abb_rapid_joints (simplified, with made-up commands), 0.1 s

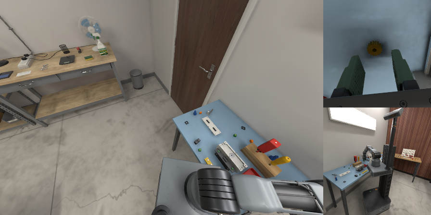R joints 86 74 52 0 55 -31, 100 -603 859, 0 1 -100, -83 -57 0, 44. Torso joints 594. Base. Camera 15 178 1617, 63 10 -77, 16 -99 0
MoveAbsJ [86.2,73.5,51.9,0.0,54.9,-30.6], v10, fine, tool0;
g_MoveTo 43.8;
Set_torso [594.5];
Set_base [0.0,0.0,0.0];

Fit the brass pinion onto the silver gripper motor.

MoveAbsJ [85.8,76.7,47.9,0.0,55.7,-30.2], v200, fine, tool0;
Set_base [0.1,0.0,0.0];
